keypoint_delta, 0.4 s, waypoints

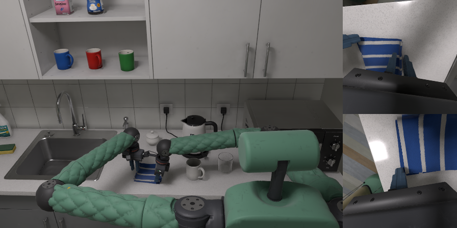R -109 1083 1243, -26 97 1, 6 0 100, 0. L -225 1053 1301, 1 100 0, -94 1 35, 19. Camera 2027, -1 49 87, 100 3 0

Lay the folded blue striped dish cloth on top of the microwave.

R506471556499500482502500520 L500500527513501512511497484
